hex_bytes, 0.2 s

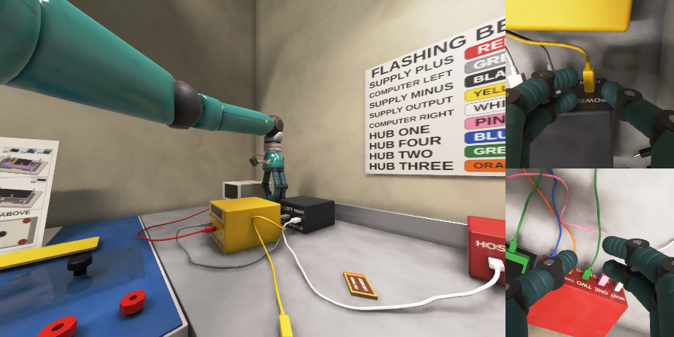R 361 -26 78, 0 100 0, -92 0 40, 21, tips 0 -19 146, 12 19 147, -12 19 147. L 65 96 547, 0 100 -4, -45 3 89, 20, tips 0 19 146, 12 -18 147, -12 -18 146. Base. Head 36 0. Camera 187, 0 0 100, 100 0 0

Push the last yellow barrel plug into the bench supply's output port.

800800800800800800D458008008008008008008008008008207EA6C8800800800D7D800800800800800800800800800800800800800800
